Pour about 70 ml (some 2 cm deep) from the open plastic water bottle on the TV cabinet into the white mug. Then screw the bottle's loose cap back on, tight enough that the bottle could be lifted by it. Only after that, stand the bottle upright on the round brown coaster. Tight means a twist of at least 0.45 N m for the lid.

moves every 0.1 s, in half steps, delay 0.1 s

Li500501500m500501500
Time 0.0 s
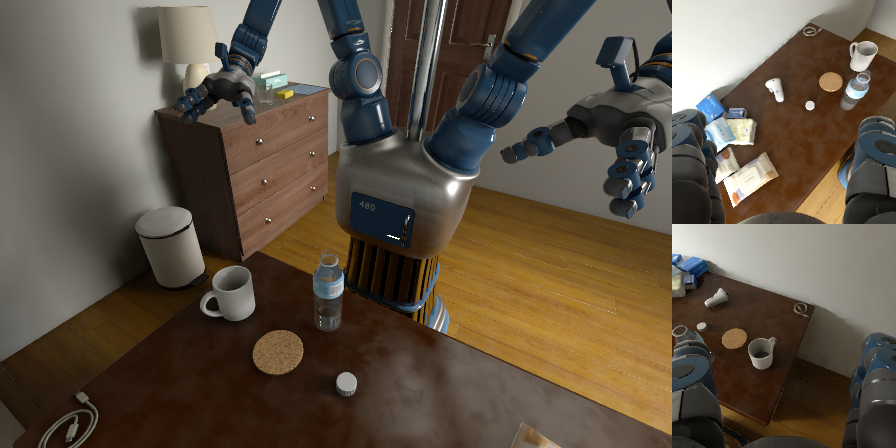C535 R437549421485547413401498516115t500428616i515570617m485570617e482466505 L564536338428563470470512595114t500572616i515429617m485429617e610467423

R505510486497498500500t500502501i500499501m500499501 L490512500502500497500t500497500i500502500m500502500
R516526467493494500500t500504502i500496501m500496501 L471534498506498489500t500495503i500504502m500504502
R523544447491492498500t500502500i500498500m500498500 L452556496508496483500t500499500i500502500m500502500
R529556432488490499500t500505502i500496501m500496501 L441572495511496479500t500495500i500505500m500505500
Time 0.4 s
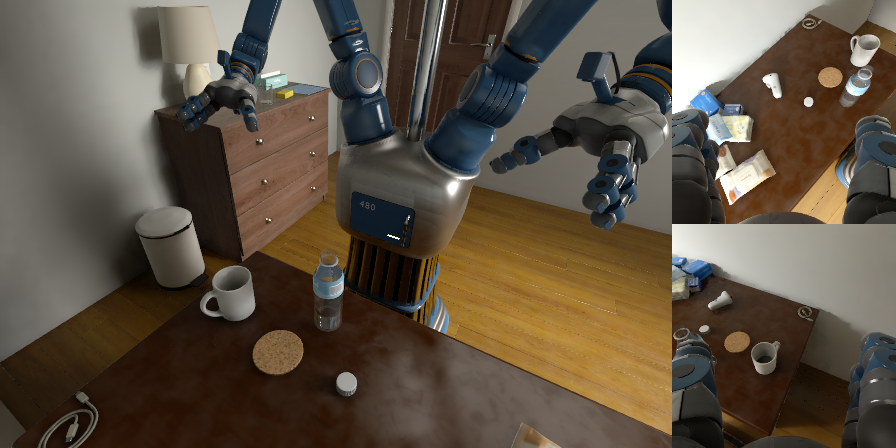C535 R440554414489543411401499512114t500431617i515568618m485568618e474468499 L558544337433569471470511595114t500569617i515432618m485432618e608468419

R536562427486488499500t500499499i500500499m500500499 L435580496513496477500t500491499i500510499m500510499
R541566430483488499500t500502500 L435582496512496474500t500490499i500510499m500510499
R549570439483488499500t500506502i500495502m500495502 L434582497512496474500t500491499i500510499m500510499
R555574449484488498500t500500499i500499499m500499499 L432582496511494476500t500493500i500503500m500503500
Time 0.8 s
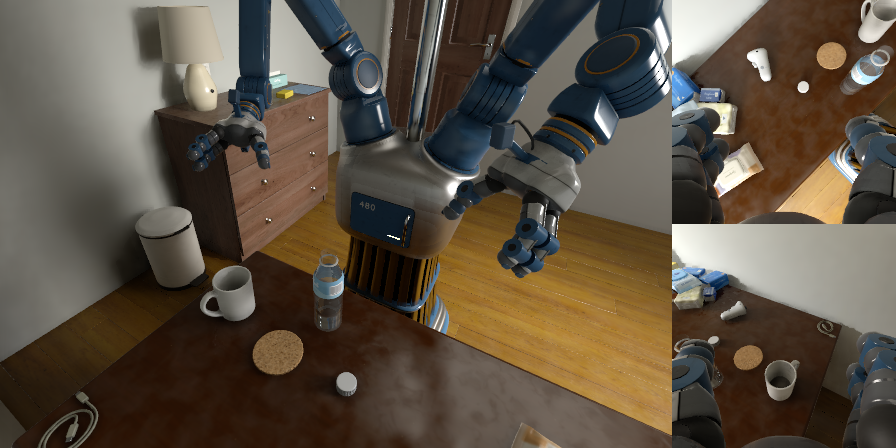C535 R450569399498532405400501503111t500433617i515567618m485567618e456480479 L543562336449583477469507595094t500559616i515443618m485443618e598472406

R560576461484488498500t500502498i500497499m500497499 L432582496511494476500t500493501i500506501m500506501
R567578475486486499500t500500498 L432582496512496474500t500499500i500502500m500502500
R571578489486486499500t500502499i500497499m500497499 L434582497512496474500t500495500i500508500m500508500
R574576502483488499500t500503500 L437582497512494474500t500491499i500510499m500510499
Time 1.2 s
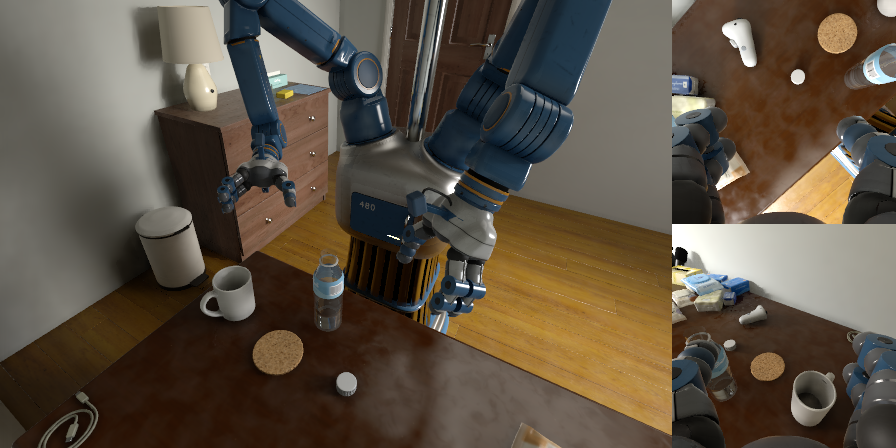C535 R462585392507523403400501494106t500435616i515563618m485563618e446495465 L530579335464592483467504594085t500555617i515447618m485447618e582478397

R576574510483488499500t500507501i500495501m500495501 L437584497513494477500t500490499i500511499m500511499
R575576514484488498500t500502500i500498500m500498500 L440586497513496477500t500490500i500511500m500511500
R571580512484486498500t500503501i500497501m500497501e481630463 L444590497512496474500t500497500i500503500m500503500
R566582503486486499500t500511501i500490501m500490501 L448592498511494476500t500491498i500508499m500508499
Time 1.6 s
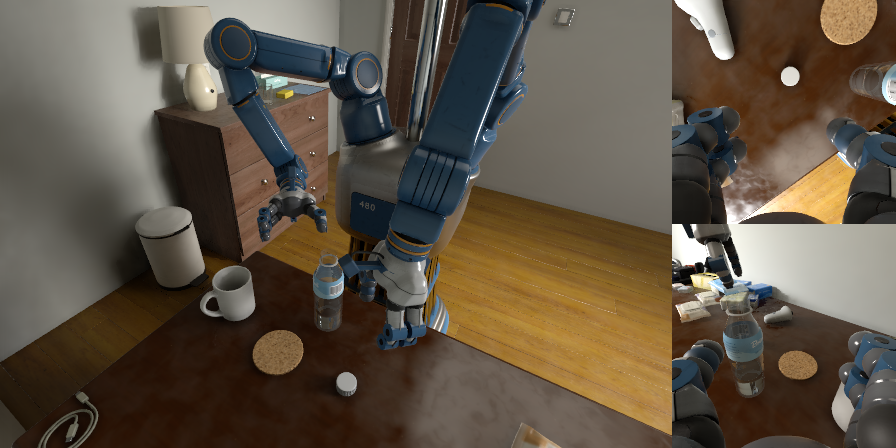C535 R481604395517509402402501483098t500439617i515560618m485560618e438530450 L514601334486599493464501593063t500544616i515458617m485458617e551496388

R557584491487488497500t500501500i500499500m500499500 L457594497510496477500t500498500i500502500m500502500
R549584479488490499500t500507501i500494501m500494501 L467592497509496482500t500498500
R534572476493494500500t500495498i500503499m500503499 L478580499506498489500t500491498i500507499m500507499
R520552477i500503499m500503499 L489560501t500498500i500502500m500502500
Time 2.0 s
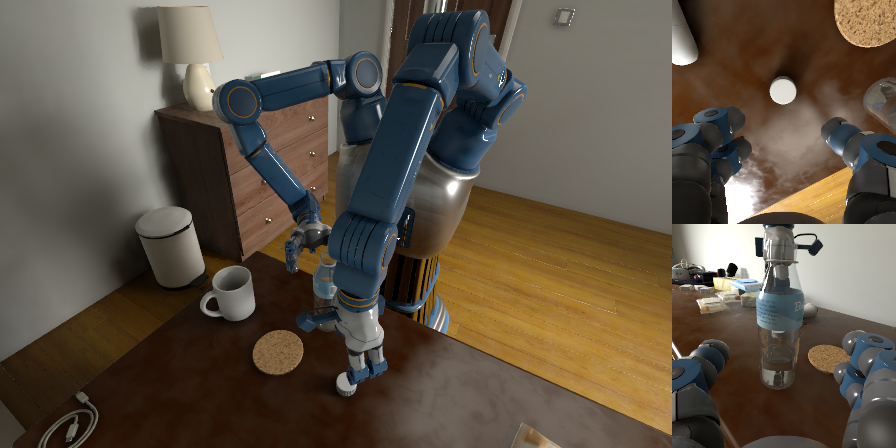C535 R490621391524500403403500476088t500445618i515555619m485555619e440550445 L507619333499600500461500592058t500541616i515461617m485461617e539513386

R511530486 L496536502t500494499i500505499m500505499
R504512495 Lt500502501i500499501m500499501
Rt500499500
hold
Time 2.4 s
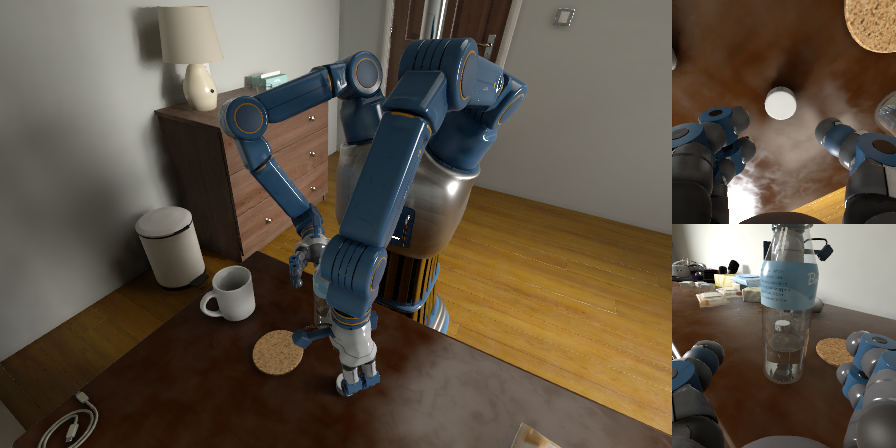C535 R492627389524500403403500476096t500440616i515558618m485558618e443558443 L506626333500600500461500592050t500537615i515464617m485464617e536521384

Li500499500m500499500
hold
R502498494t500503500i500497500m500497500 L502504501
R506498472t500505500i500495500m500495500 L500526500
R512500449t500508500i500492500m500492500 L499548502
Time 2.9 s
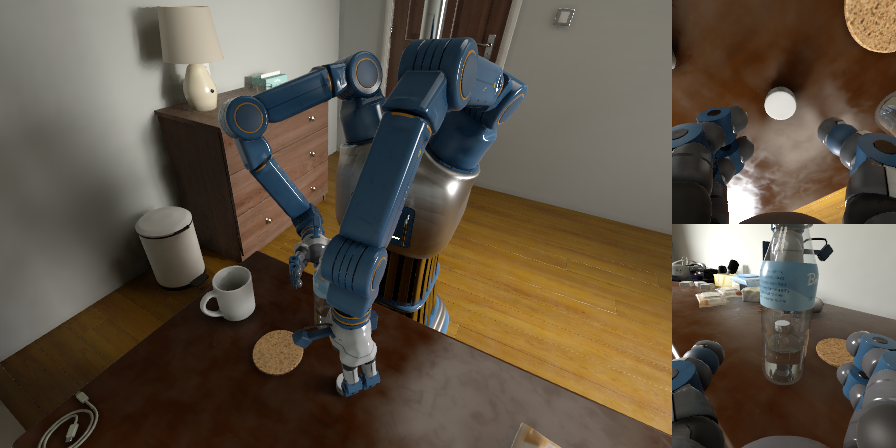C535 R493626386524500403403500476092t500442616i515556617m485556617e444558441 L506628334500600500461500592053t500539616i515463617m485463617e536523384

R516500429t500512500i500488500m500488500 L500552500
R520498422t500512500i500488500m500488500 L500544500
R518498433t500512500i500488500m500488500 L499532502
R515500448t500502500i500499500m500499500 L502520501t500497500i500503500m500503500
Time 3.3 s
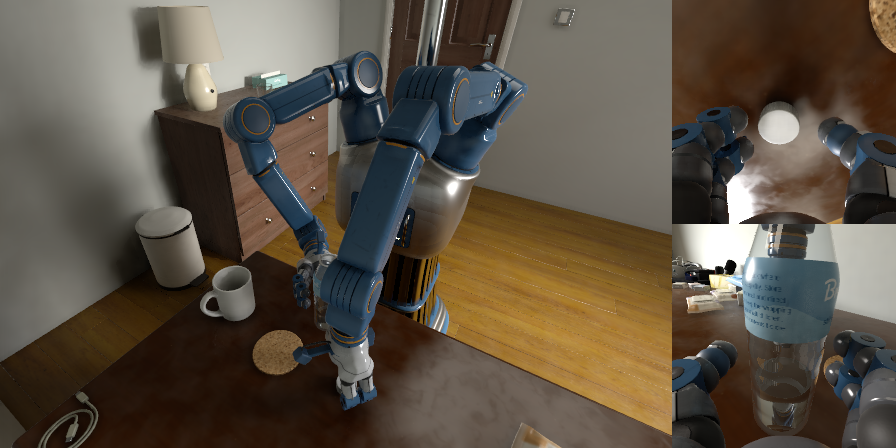C535 R496626372525500403403500475071t500453616i515546617m485546617e448558436 L506637334500600500461500592053t500539616i515463617m485463617e535530383

R509500462t500507499i500495499m500495499 L500508500i500502500m500502500
R506498472t500503500i500497500m500497500 Lt500491498i500507499m500507499
R505498486t500505500i500495500m500495500 Lt500498500i500501500m500501500
Rt500503500i500497500m500497500 Lt500493498i500506499m500506499
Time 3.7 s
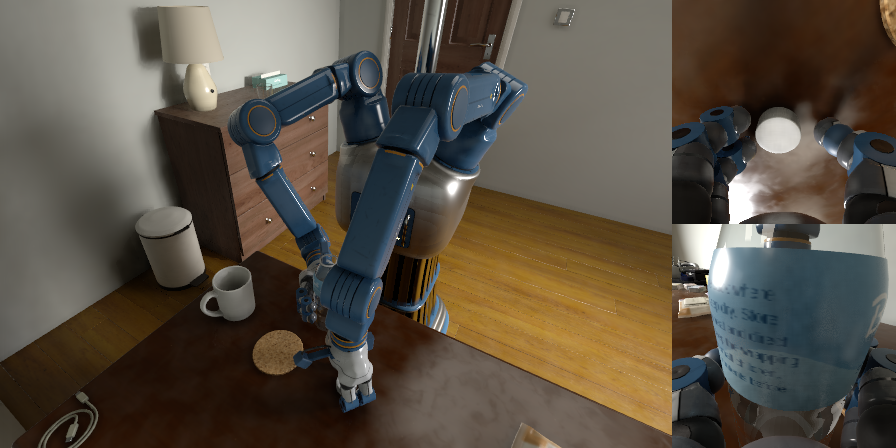C535 R498626363525500403403500475060t500459616i515541617m485541617e452558432 L506639334500600500461500592044t500533615i515467617m485467617e535532382

Rt500511498i500491499m500491499 Lt500502501i500499501m500499501
Rt500502500i500498500m500498500 Lt500498501i500502501m500502501
Rt500505500i500495500m500495500 Lt500497501i500504500m500504500
Rt500504501i500496501m500496501 Li500505500m500505500
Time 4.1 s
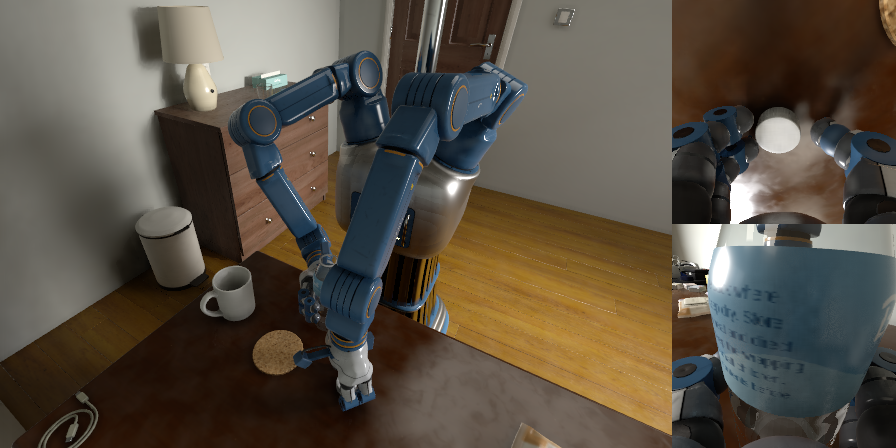C535 R498626364524500403403500476050t500464615i515536617m485536617e452558432 L506639334500600500461500592041t500532616i515468618m485468618e535532382

Lt500495500i500506500m500506500
Rt500504500i500495500m500495500 Lt500495500i500505500m500505500
Rt500505500i500494500m500494500 Lt500495500i500505500m500505500
Rt500505500i500494500m500494500 Lt500495500i500506500m500506500
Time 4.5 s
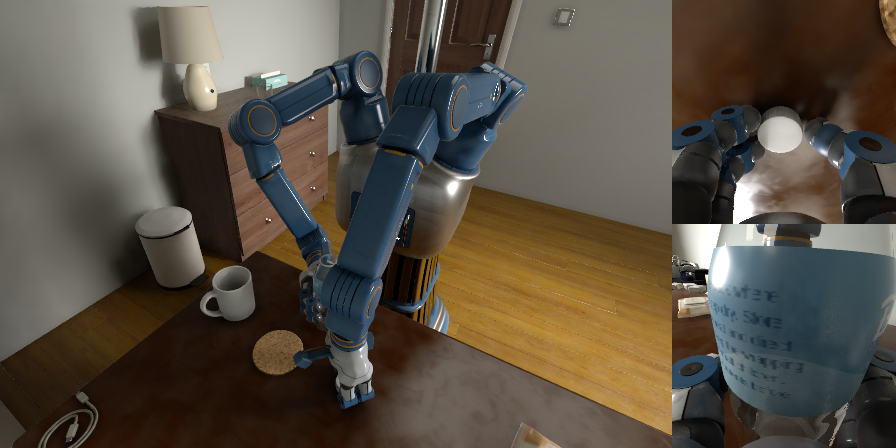C535 R498626364524500403403500476041t500468616i515532618m485532618e452558432 L506639334500600500461500592031t500527616i515473618m485473618e535532382

Rt500505500i500494500m500494500 Lt500500499i500504500m500504500
Rt500505500i500494500m500494500 Lt500492496i500507497m500507497
Rt500505500i500494500m500494500 L502500501t500484492i500512494m500512494
Rt500504498i500496498m500496498 Lt500479488i500516491m500516491
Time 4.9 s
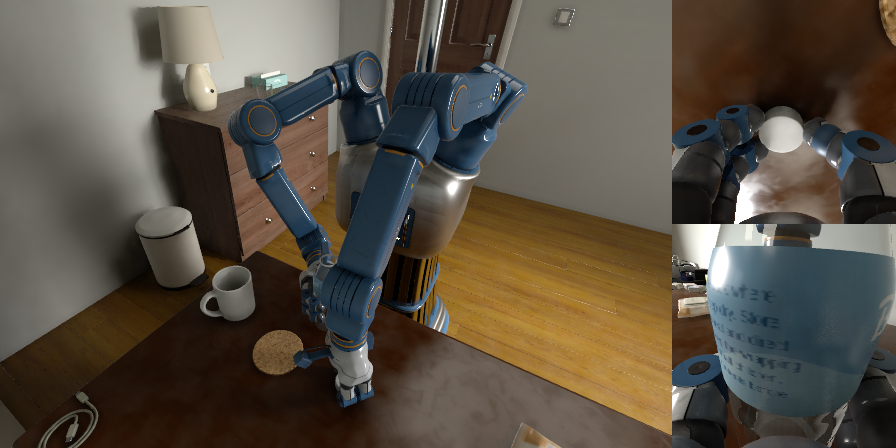C535 R498626364524500403403500476030t500473616i515526618m485526618e452558432 L506639334500600500461500592027t500526615i516476618m484476618e535532382

Rt500511494i500491496m500491496 Lt500481489m501515492
Rt500518489i500487493m500487493 Lt500481489i498516492m502516492
Rt500518489i500487493m500487493 Lm504516492
Rt500517490i500488494m500488494 Lt500485491i495511494m508517491
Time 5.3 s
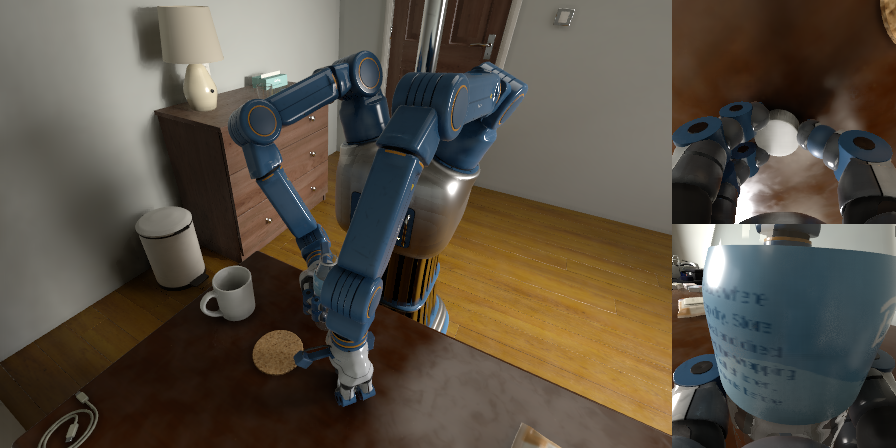C535 R498626364524500403403500476019t500478614i515519615m485519615e452558432 L506639334500600500461500592020t500521614i518481615m479476617e535532382

R499496502t500516491i500490496m500490496 L500494500i494510495m509518491
R499484502500500497500i500491496m500491496 L500480500
R496474502502500491500 L500460500500498500500i492511494m510518490
R495472504505500484500 L500438500500492500500
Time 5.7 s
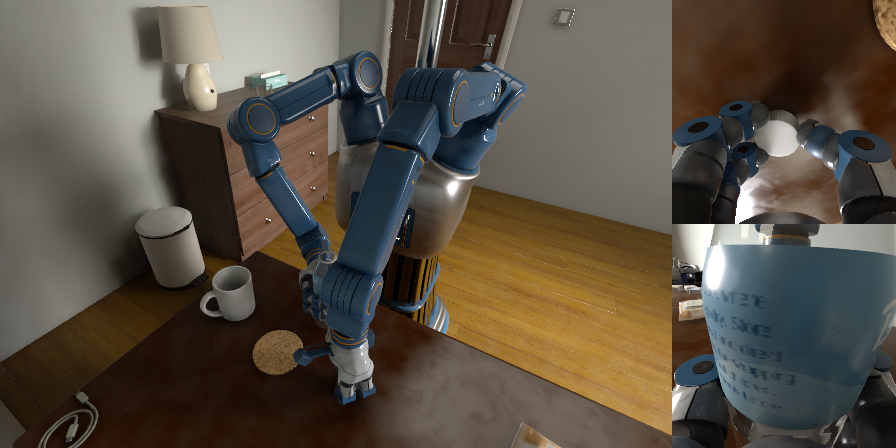C535 R498624364524500403403503476017t500479613i515518614m485519615e451556433 L506635333500600500461500592020t500521614i519480616m480476617e535528383

R495476506505500476500 L500420503500486500500i491511494m512518490
R492478507507500470500 L500404503500480500500
R490480507508500466500 L498396503501474498500
R487482510508500466500 L491396506501472498500i489511494m513518490
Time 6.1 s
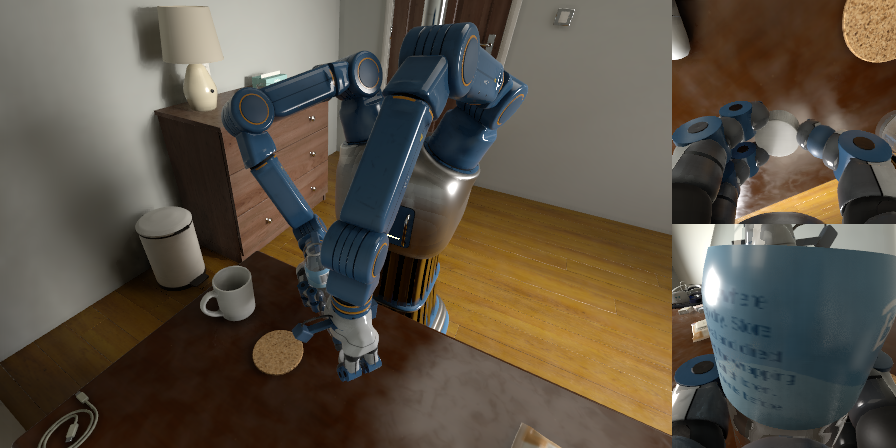C535 R496619365524500403405522476017t500479613i515518614m485519615e448553435 L506617334499600500449500586020t500521614i519480616m480476617e536517386

R484484511507500468500 L484398511500472500500
R483488512507500468500 L475400516500470500500i488511493m514518489
R482490514508500466500 L466404522501470498500
R482490514508500466500 L454412530501472498500i487511494m515518489
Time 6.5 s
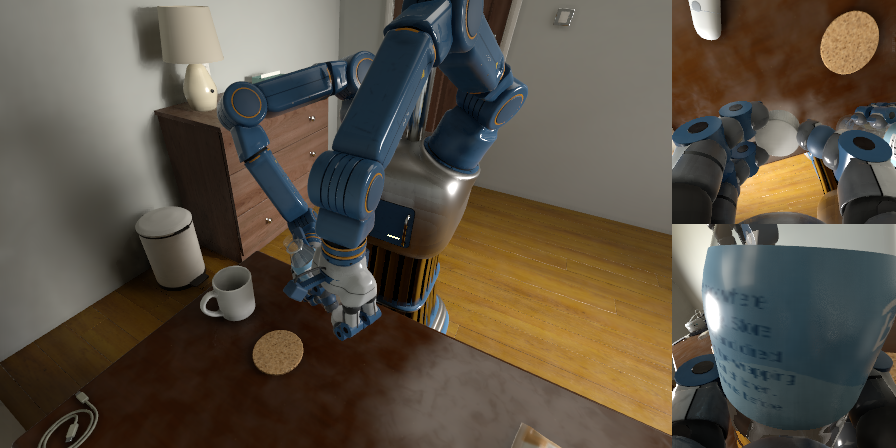C535 R493617367524500403415547479017t500479613i515518614m485519615e444552440 L501595336500600500431500573020t500521614i519480616m480476617e536503393

R482494514508500466500 L446420534500474500500
R482496514507500468500 L441430538500474500500i486511493m516519488
R479496514509502469500 L441444538500476500500
R479498514510500467500 L451460531500480500500t500485492i485512493m517519488
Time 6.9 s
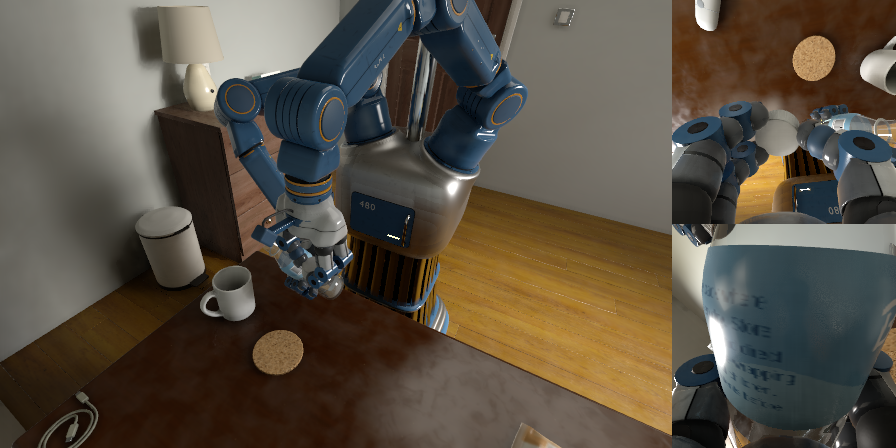C535 R489615370524500403430569483017t500479613i515518614m485519615e440551446 L489578344500600500418500557021t500521614i518480616m481476617e533497402

R482498514508500466500 L466474522500486500500
R480500513507502468500 L483488512i484511493m518519488
R482500514507500468500
R482500514508500466500
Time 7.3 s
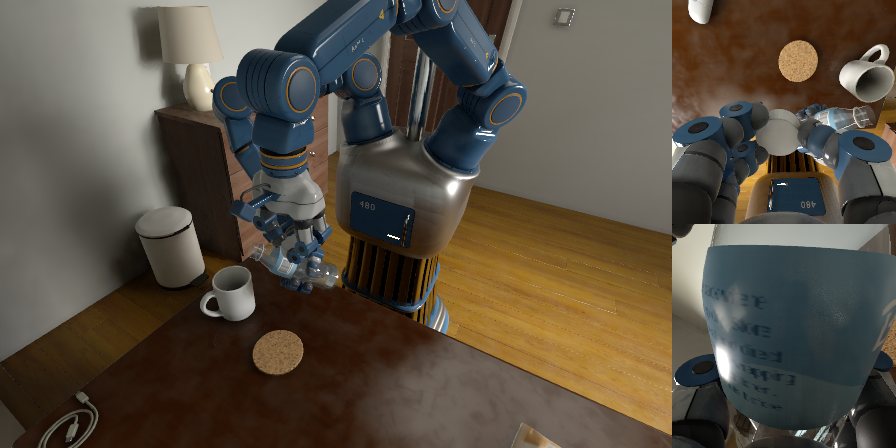C535 R484616373523500403450586488017t500479613i515518614m485519615e437551451 L482573348500600500413500550021t500522614i518480616m482476617e530497406

R482500514508500466500 Li482511492m518519487
R482502514507500468500
R483502512506500472500
R487500510506500479500 Li481511493m519519487
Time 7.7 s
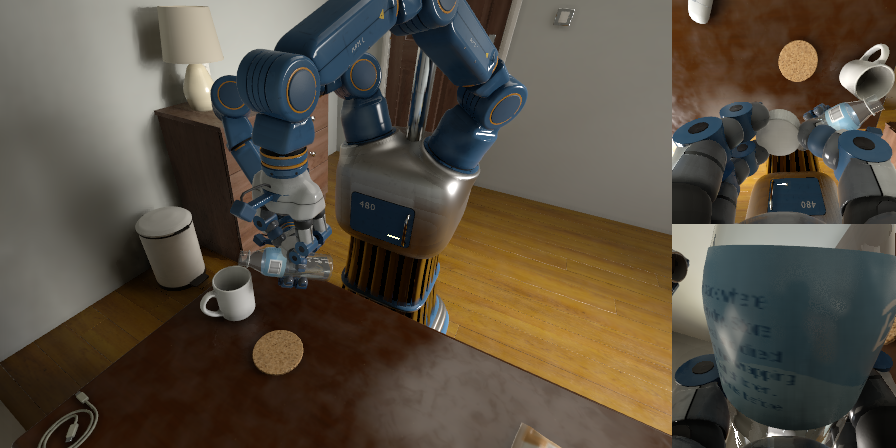C535 R480616376523500403473596494017t500479613i515518614m485519615e434552456 L482573348500600500413500550021t500522615i518480616m482476617e530497406

R491500506504500485500
R496500502
Li480511492
R502498501
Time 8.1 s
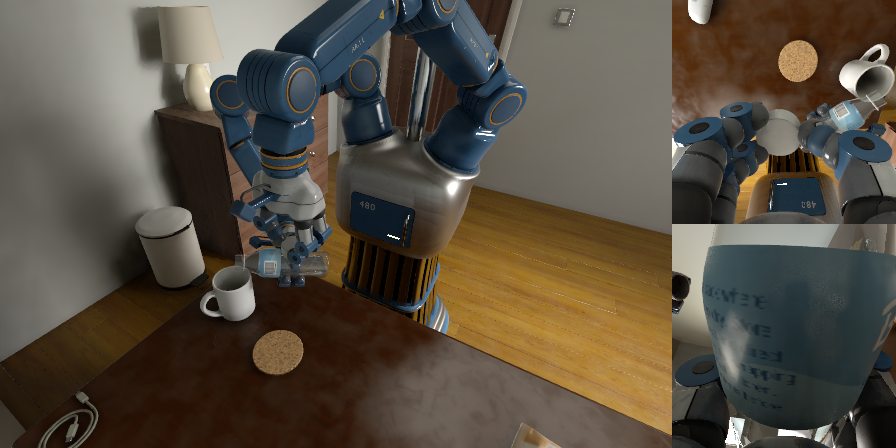C535 R478616377523500403482598496017t500479613i515518614m485519615e433552458 L482573348500600500413500550021t500522615i518480616m482476617e530497406

Ri500490495m500490495
hold
hold
hold
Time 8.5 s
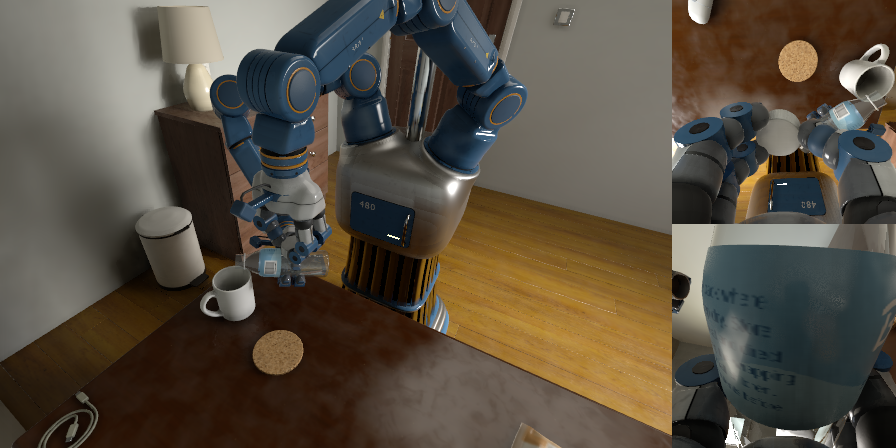C535 R478616377523500403482598496017t500479613i515518614m485519614e433552458 L482573348500600500413500550021t500522615i518480616m482476617e530497406

hold
hold
hold
hold
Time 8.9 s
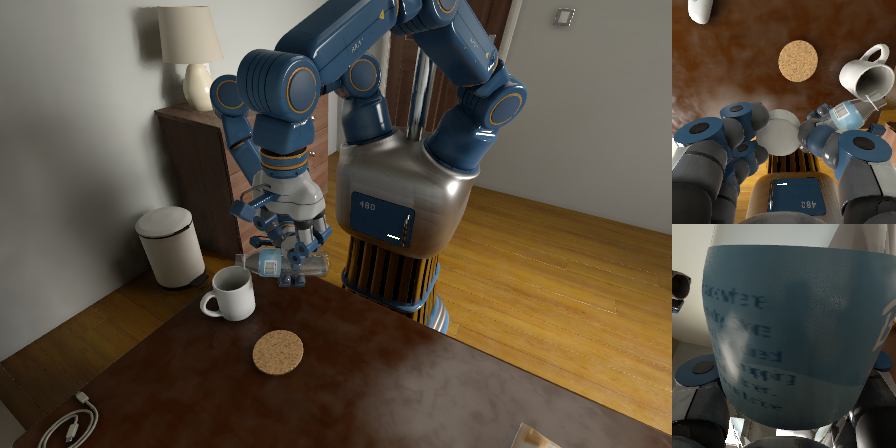C535 R478616377523500403482598496017t500479613i515518614m485519614e433552458 L482573348500600500413500550021t500522615i518480616m482476617e530497406

R500498500501500498500
hold
R500496500501500496500
R500492500503500490500
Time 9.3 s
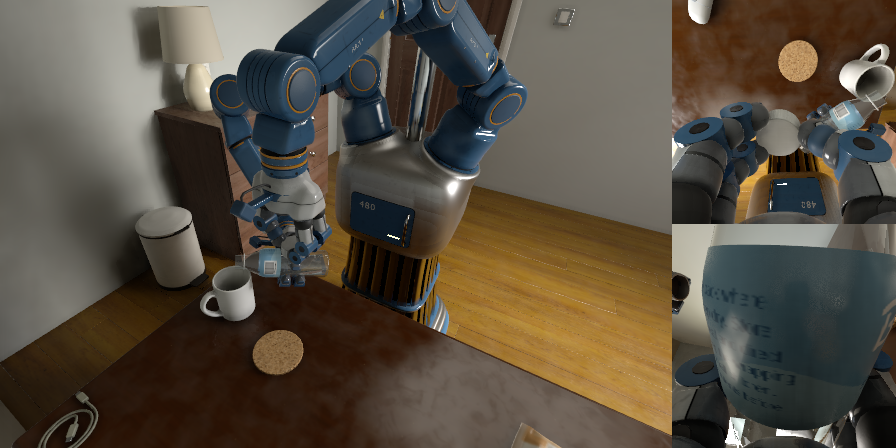C535 R478616377523500403483598496017t500479613i515518614m485518614e433552458 L482573348500600500413500550021t500522615i518480616m482476617e530497406

R500492500503500487500
R500492500503502487500
R500492500503502487500
R499490502504500488500
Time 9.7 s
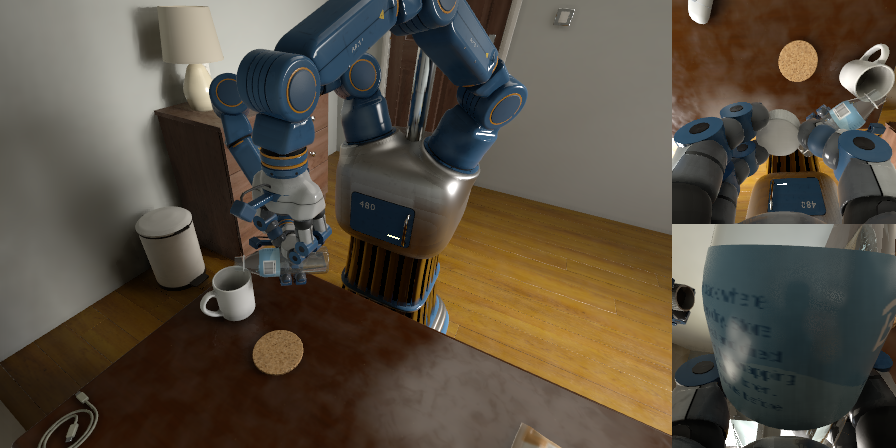C535 R478614377522500403494600498017t500479613i515518614m485518614e433551459 L482573348500600500413500550021t500522615i518480616m482476617e530497406

R497492500503500490500
R498494499502500491500
R500494500502500491500
R500492500503500492500
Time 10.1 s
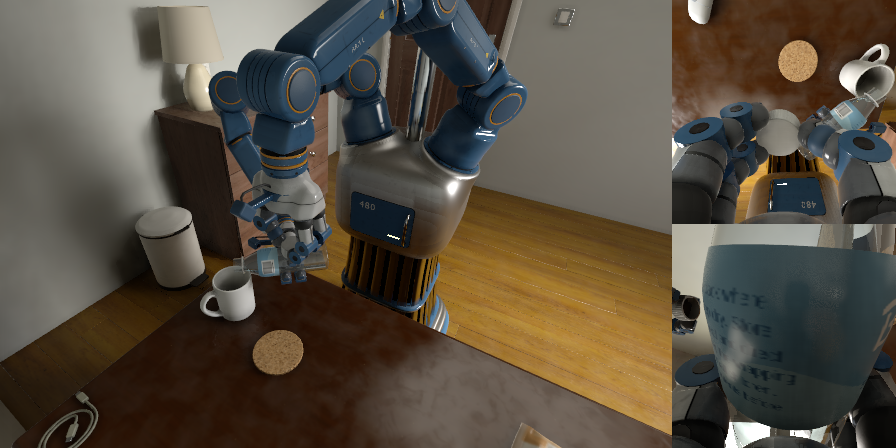C535 R478613377522500403501600500017t500479613i515518614m485518614e432550460 L482573348500600500413500550021t500522615i518480616m482476617e530497406

R500494500502500494500
R500494500500500493500
R499494502500500493500
R499494502502498494500
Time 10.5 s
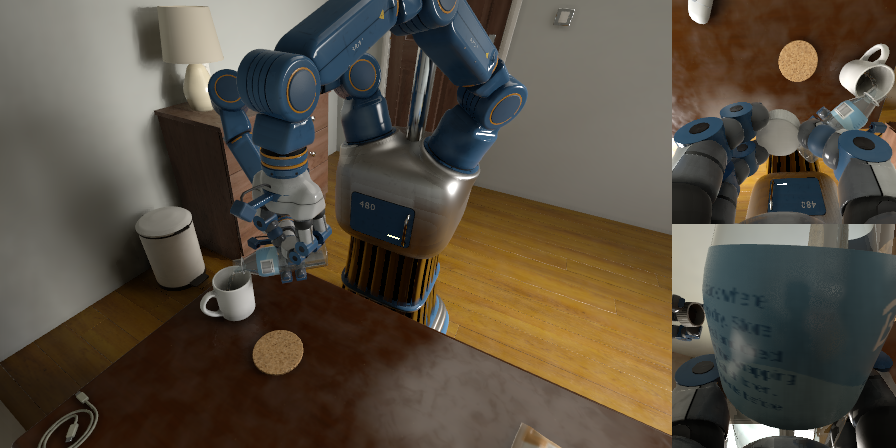C535 R477612377522500403507600501017t500479613i515518614m485518614e432550461 L482573348500600500413500550021t500522615i518480616m482476617e530497406

R500494500502500494500
R500494500501500496500
R500494500501500496500
R499494502
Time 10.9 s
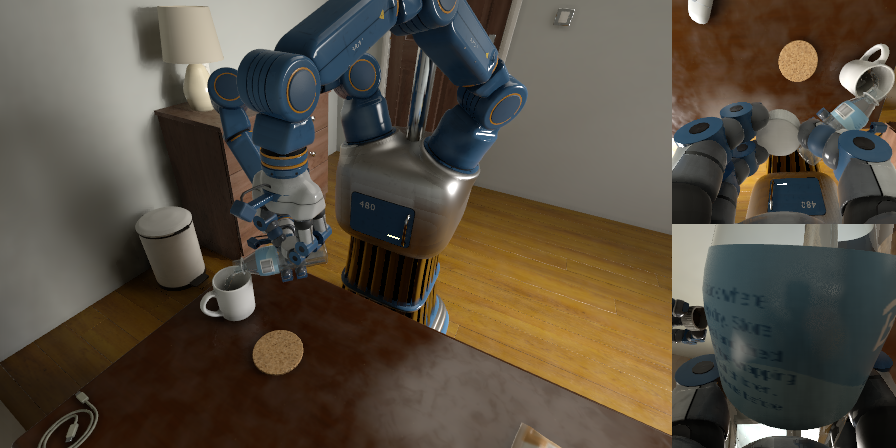C535 R477611377523500403511599502017t500479613i515518614m485518614e432549461 L482573348500600500413500550021t500522615i518480616m482476617e530497406

R499496502501500498500
R500496500501500498500
hold
R500498500
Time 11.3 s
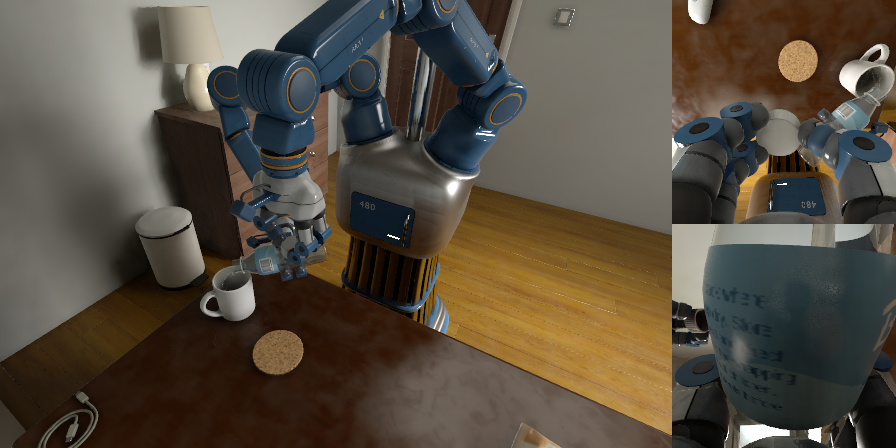C535 R477610377523500403513599503017t500479613i515518614m485518614e431548461 L482573348500600500413500550021t500522615i518480616m482476617e530497406

hold
hold
R503508502497500510500 L500498503500498500500
R506518502495500524500 L498498506500494500500
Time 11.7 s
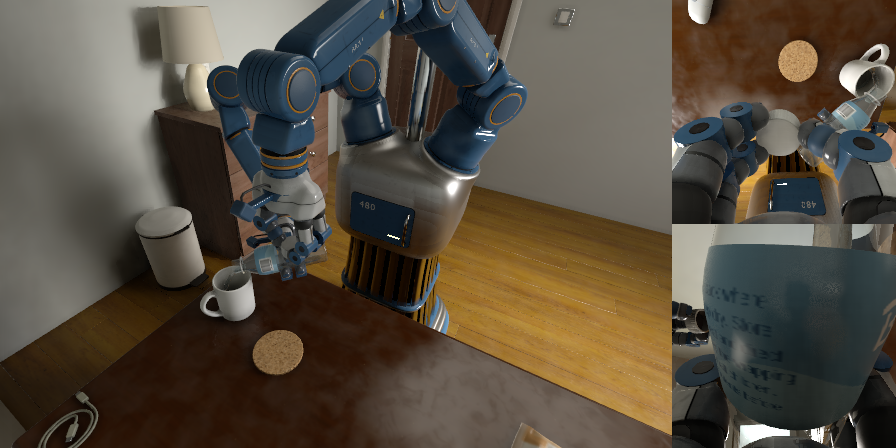C535 R477610377523500403512599503017t500479613i515518614m485518614e431548461 L483573348500600500413500550021t500522615i518480616m482476617e530497406

R504522501494500531500 L498498509500492500500
R504522501492500534500 L497500510500492500500
R503518500490500536500 L497498510500492500500
R498514499493500535500 L497498513500490500500
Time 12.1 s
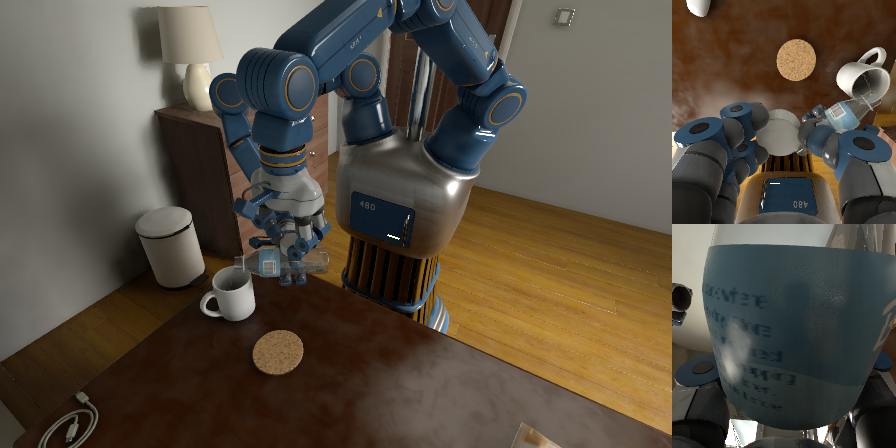C535 R478616377523499403484599496017t500479613i515518614m485518614e433552458 L482573350500600500410500544021t500522615i518480616m482476617e529497408

R501506496493498535500 L498498516500490500500
R503500492492496534500 L497498518500488500500
R502500491492496534500 L495500516500488500500
R503498490492496534500 L496500515500488500500e491500518
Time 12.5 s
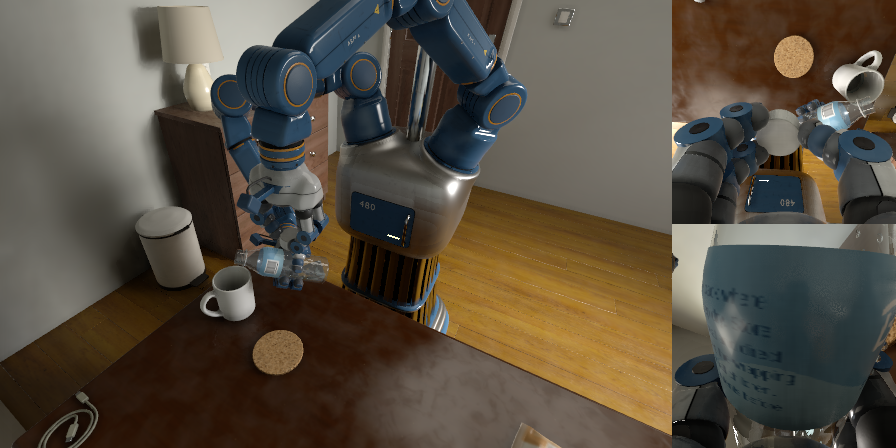C535 R478617375525500403459590489017t500479613i515518614m485518614e434551455 L481573354500600500407500536021t500522615i518480616m482476617e528495410

R503498487490496536500 L497498518500488500500e491498518
R502498484490498536500 L497498518500488500500
R503498482492498534500 L495498516500486500500
R504500485492496534500 L495500516500486500500
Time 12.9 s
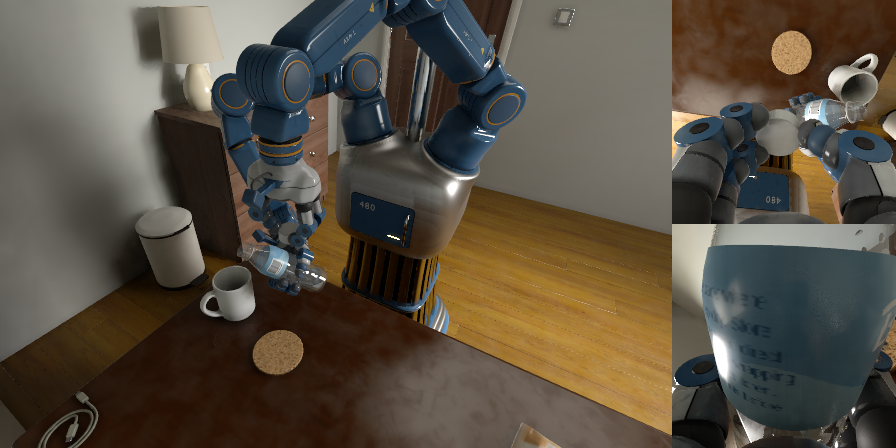C535 R479616372527500404439577483017t500479613i515518614m485518614e436550452 L480573357500600500404500527022t500522615i518480616m482476617e527494413

R502498484489496534500 L497500518500488500500
R502498484489498534500 L497498518500488500500
R505498484490498533500 L497500518500488500500
R503498482490496533500 L497500518500488500500
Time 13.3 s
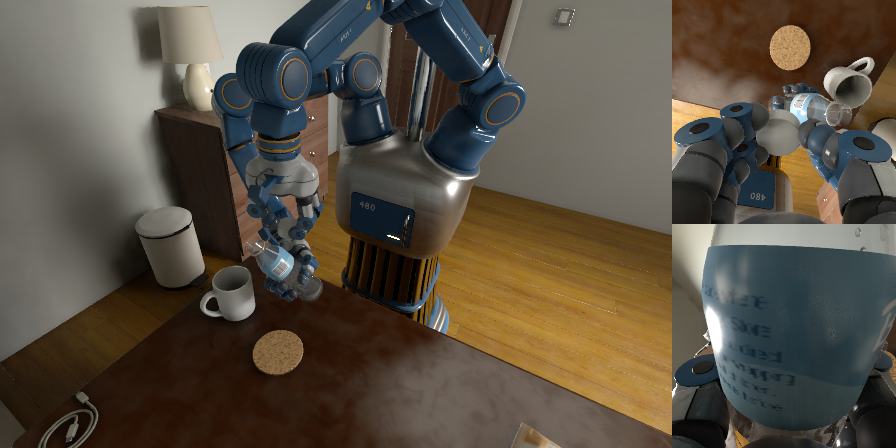C535 R479616368530500404421556475017t500479613i515518614m485518614e438549448 L479573361500600500402500518022t500522615i518480616m482476617e526493416

R502500484490496536500 L496500515500486500500
R502500484489496534500 L496502515500488500500
R504498485490496533500 L496502515501490498500
R504498488490498533500 L496502515500490500500
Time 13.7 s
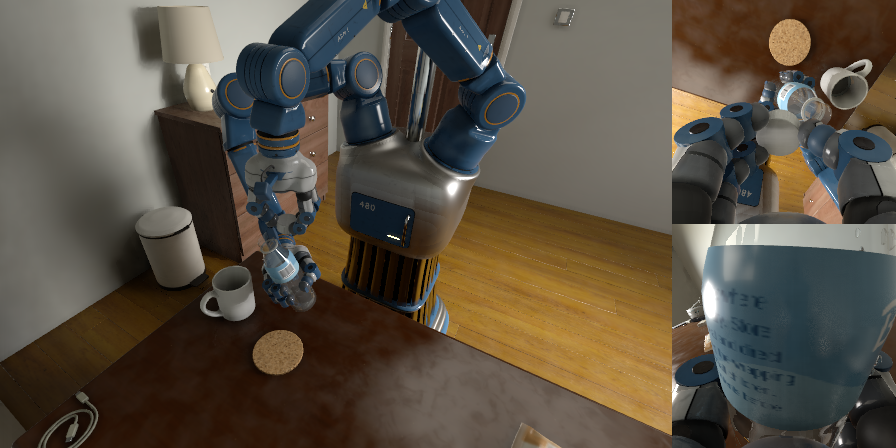C535 R480616365533500406410531469017t500479613i515518614m485518614e440548445 L478573364500600500400500508022t500522615i517480616m482476617e525493419

R502498491488498531500 L497502513500490500500
R502498491490496530500 L499502512500490500500
R502500494492498524500 L497504510
R502500497494498518500 L498506509500496500500
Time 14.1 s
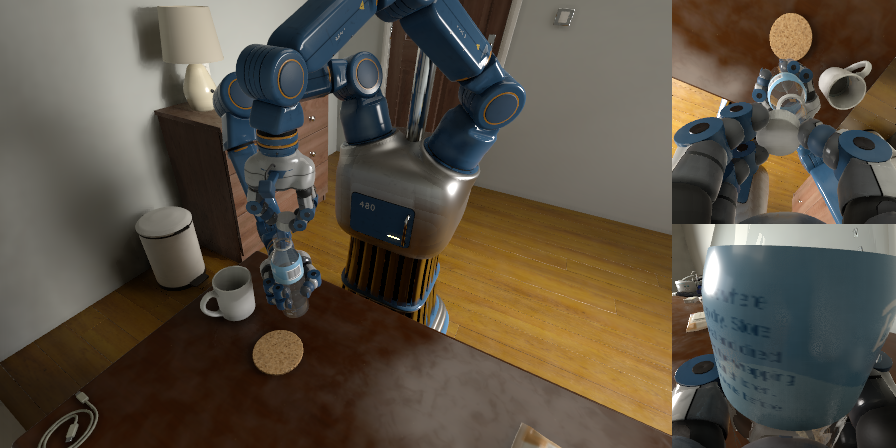C535 R480616362535500406406507465017t500479613i515518614m485518614e442547442 L477574367500600500400500501022t500522615i517480616m482476617e525493421

R501498498496498509500 L500508507
R500498500 L501508506
L499506504
hold
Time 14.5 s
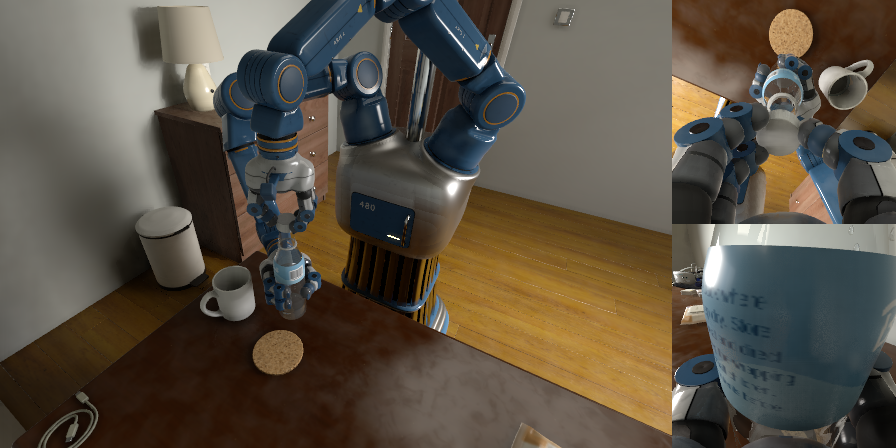C535 R480616362536500407407500464017t500479613i515518614m485518614e443547441 L477576368500600500400500499022t500522615i517480616m482476617e524493422

hold
hold
hold
hold
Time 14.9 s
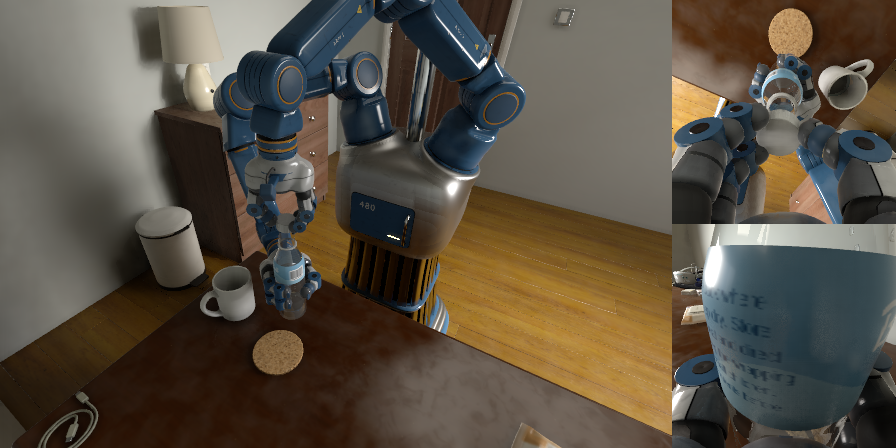C535 R480616362536500407407500464017t500479613i515518614m485518614e443547441 L477576368500600500400500499022t500522615i517480616m482476617e524493422

hold
hold
hold
L498516499
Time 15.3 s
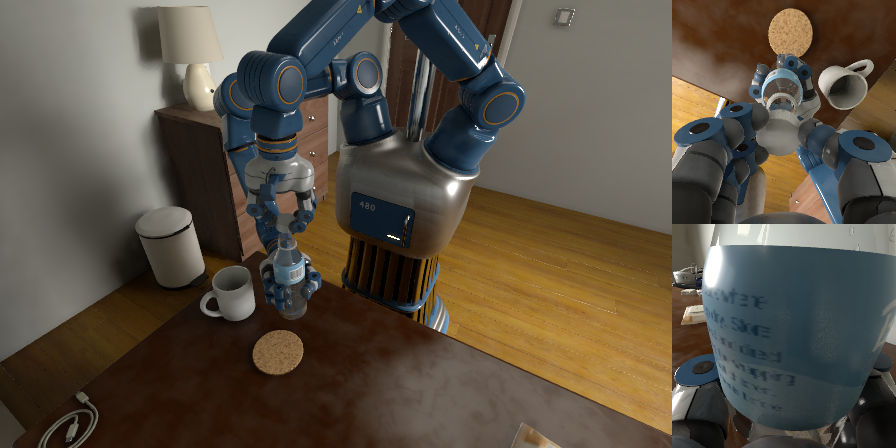C535 R480616362536500407407500464017t500479613i515518614m485518614e443547441 L477576368500600500400500499022t500522615i517480616m482476617e524493422

L497532500
L497530500
L500520500
L502516501
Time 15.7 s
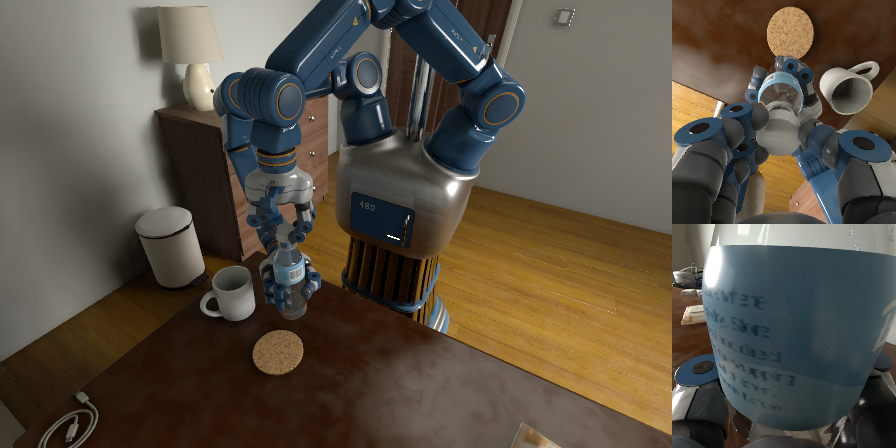C535 R480616362536500407407500464017t500479613i515518614m485518614e443547441 L476582368500600500400500499022t500522615i517480616m482476617e522495421

L500514503500504500500
L499508502500528500500
L498504503500554500500
L499504504500570500500
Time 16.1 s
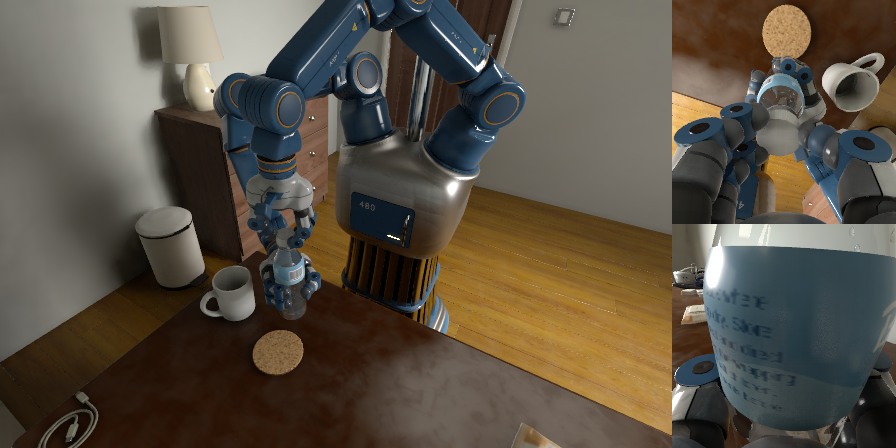C535 R480617362536500407407501464017t500479613i515518614m484518614e443547441 L476584368500600500401500514022t500522615i517480616m482476617e522496421

L501504506500580500500
L501504506500584500500
L502504504502584501500
L504504505502584501500
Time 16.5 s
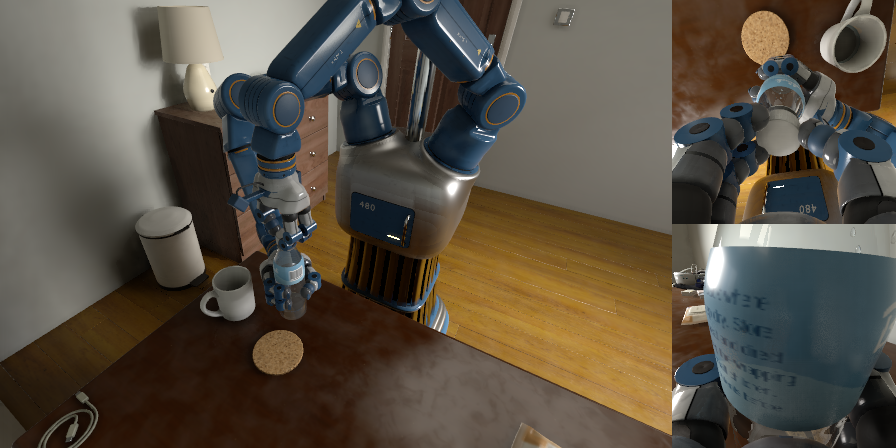C535 R480617362536499407407501464017t500479613i515518614m484518614e443547441 L476584369500600499433501574022t500523615i517480616m482476617e526494416

L504502505502584501500
L502502507500584500500
L504504505501584498500
R500498500502500501500 L506504505503584500500
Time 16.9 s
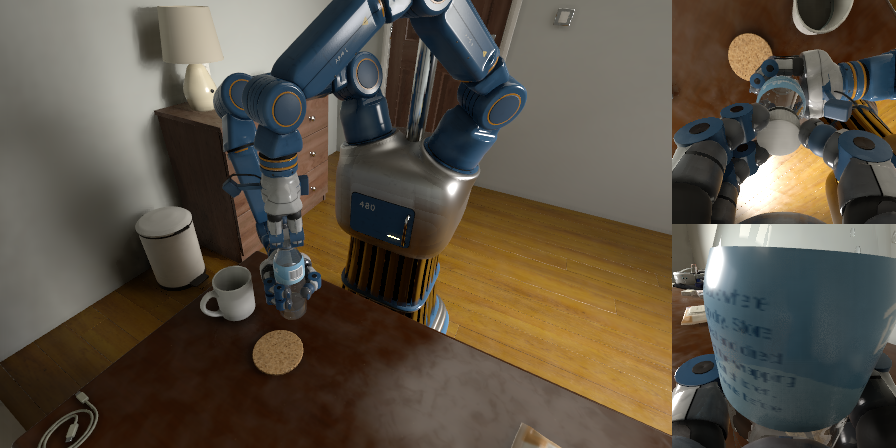C535 R480617362535499406406501465017t500479613i515518614m484518614e443547441 L476584369500600499482501598022t500523615i517480616m482477617e529493413

L506504505503584500500
L508504503501584498500
L506504502501586498500
L506504502501586498500
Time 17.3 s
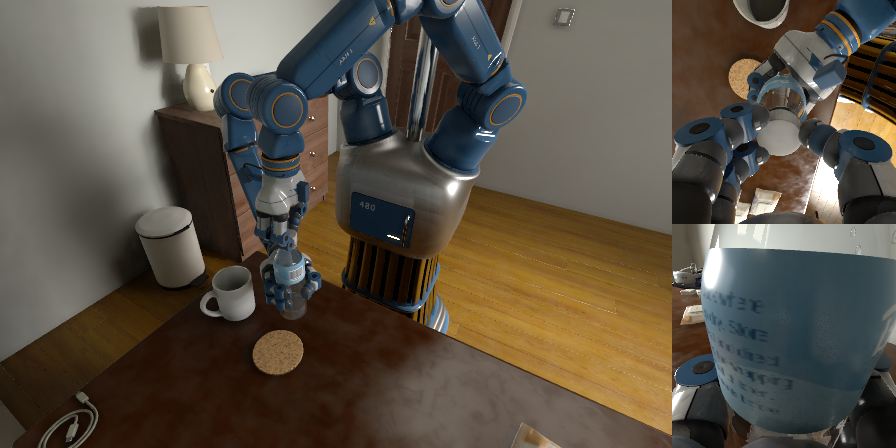C535 R480617362535500406406500465016t500479613i515518614m484518614e443547441 L477584370500600499545501589022t500523615i517480616m482477617e533492408

L507504500501584498500
L507504500501584498500
L508504499501584498500
L507504498501584498500
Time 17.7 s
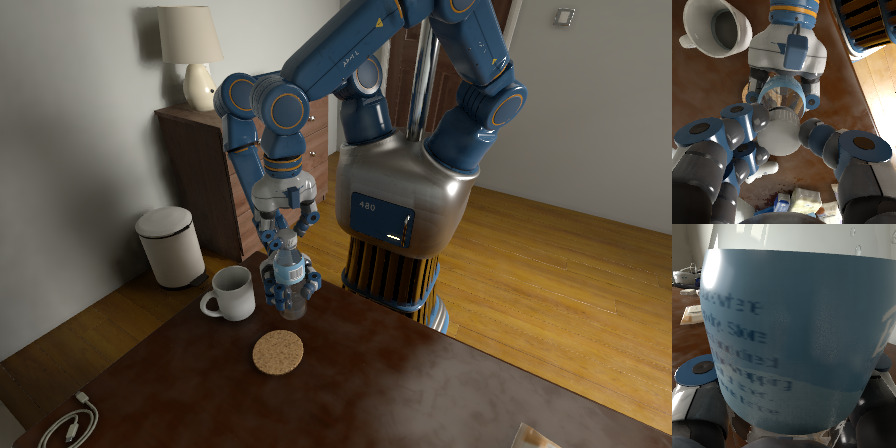C535 R480617362535499406406500465016t500479613i515518614m484518614e443547441 L478584370499600500590501544022t500523615i517480616m482476617e537492403

L507504498501584498500
L505502496498584499500
L505504496498584499500
L505504496500584497500
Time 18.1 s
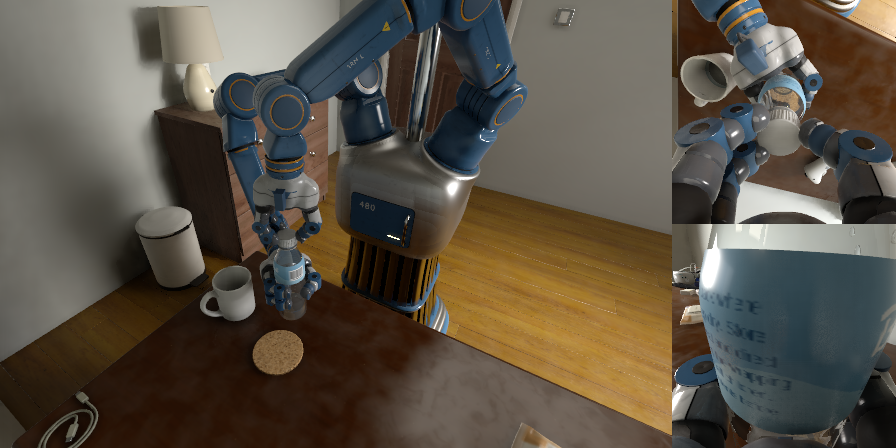C535 R480617362535500406406500465016t500479613i515518614m484518614e443547441 L479584369499600500598501481022t500523615i517480616m482476617e541493398

L504504495500586497500
L502504494500586500500
L501504496500584500500
L501504496498584499500
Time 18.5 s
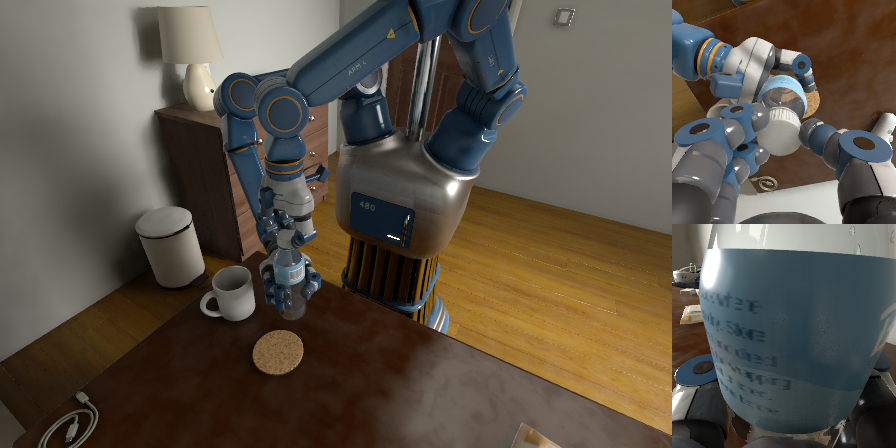C535 R480617362535500406406500465016t500479613i515518614m484518614e443547441 L479585368500600501561501421022t500523615i517480616m482476617e544497393

L501504496498584499500
L501504496498584499500
L498504496498584499500
L498504496499584502500
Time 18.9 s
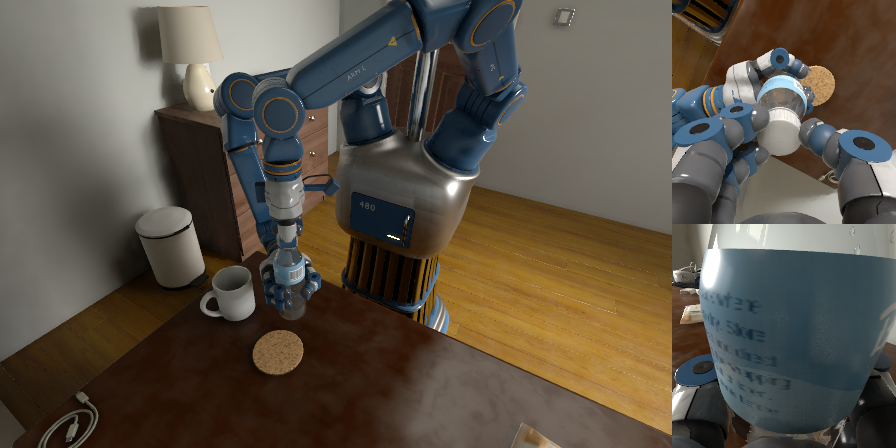C535 R480617362535500406406500465016t500479613i515518614m484518614e443547441 L478585368500600500509500400022t500523615i517480616m482476617e545499390

L498502499499580502500
L498502499500570500500
L498504499500556500500t499483490m520518488
L498504499499534502500
